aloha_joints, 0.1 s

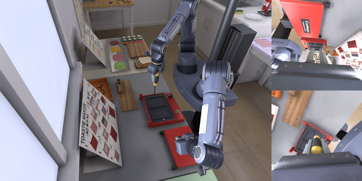R joints -62 40 -27 94 1 62 93, 381 59 1014, 0 -1 -100, -81 -58 0, 29. L joints 28 40 -41 63 36 108 27, 388 484 1007, 0 -70 -71, 100 0 0, 18. Torso joints 524. Base. Camera 662 840 1691, -14 -71 -69, -98 20 -1
[0.487, 0.690, -0.720, 1.103, 0.626, 1.878, 0.474, 0.16, -1.089, 0.700, -0.476, 1.643, 0.019, 1.084, 1.617, 0.27, 0.524, 0.000, 0.000, 0.000]

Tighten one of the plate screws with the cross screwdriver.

[0.487, 0.690, -0.720, 1.102, 0.626, 1.879, 0.475, 0.16, -1.136, 0.722, -0.544, 1.650, 0.070, 1.077, 1.850, 0.00, 0.524, 0.000, 0.000, 0.000]
